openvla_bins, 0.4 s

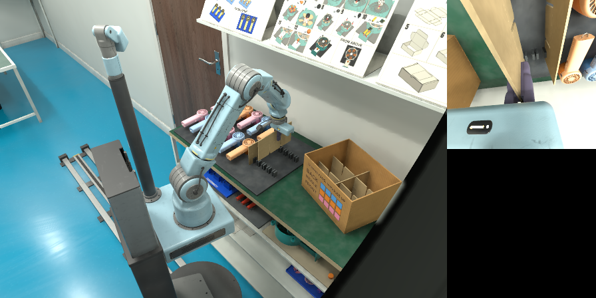R 242 -53 1539, 7 78 63, -63 -45 63, 2. Base. Camera 1085, -7 -78 -63

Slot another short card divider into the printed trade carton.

153 89 67 129 142 140 0 128 128 128
